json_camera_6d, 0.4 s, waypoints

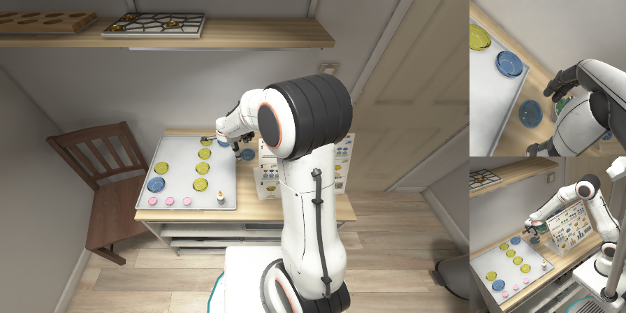R 30 -44 937, 22 60 76, 11 -80 60, 98, tips 21 7 177, 34 126 178, 9 126 178, -14 57 94, -30 56 85. Base. Head 0 50. Camera 828, 0 -64 -77
{"arm": {"position": [0.030, -0.044, 0.937], "rotation": [-0.968, 0.048, 0.246, 0.112, -0.795, 0.596], "gripper": 0.098, "thumb": [0.021, 0.007, 0.177], "index": [0.034, 0.126, 0.178], "middle": [0.009, 0.126, 0.178], "ring": [-0.014, 0.057, 0.094], "little": [-0.030, 0.056, 0.085]}, "base": [0.000, 0.000, 0.000], "head": [-0.001, 0.881]}

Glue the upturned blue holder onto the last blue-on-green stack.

{"arm": {"position": [0.066, -0.067, 0.988], "rotation": [-0.842, -0.383, 0.379, 0.536, -0.675, 0.508], "gripper": 0.098, "thumb": [0.021, 0.006, 0.177], "index": [0.034, 0.126, 0.178], "middle": [0.009, 0.126, 0.178], "ring": [-0.014, 0.058, 0.093], "little": [-0.030, 0.056, 0.084]}, "base": [0.000, 0.000, 0.000], "head": [-0.002, 0.881]}
